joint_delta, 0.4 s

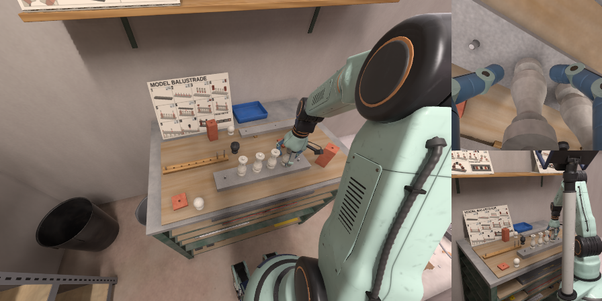R joints 24 17 113 5 43 -118, 393 -177 92, 0 0 -100, -2 100 0, 55, tips 0 -35 147, 30 18 146, -31 18 147. Torso joints 280. Base. Head -14 50. Camera 47 191 646, 62 -16 -77, -24 -97 0

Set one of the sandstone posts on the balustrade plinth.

R502457471495572505499t500500500i500500501m501500500 B500500500 E500500
